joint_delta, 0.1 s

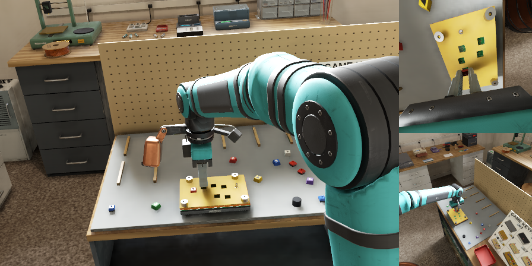R joints 4 14 101 0 66 -71, 764 -48 798, 0 1 -100, -92 39 0, 14. Base. Camera -30 287 1412, 81 -34 -49, -42 -91 -6

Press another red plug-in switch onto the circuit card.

R500500501500499497494 B500500500
